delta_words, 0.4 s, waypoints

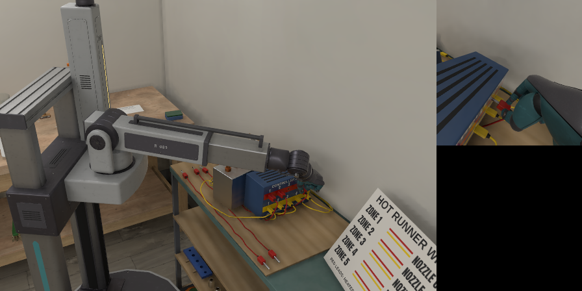R 330 917 1330, -13 97 22, 84 -2 55, 0, tips 16 39 121, 16 63 122, 7 33 70, -8 29 64, -17 31 56. Base. Camera 1884, 1 48 88, 100 -1 0

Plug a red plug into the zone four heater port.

R left 1 up 4 away 3 tipnear 1 ccw 1 tipright 1t505533480i508461480m500500500r500500499l500500501 B500500500
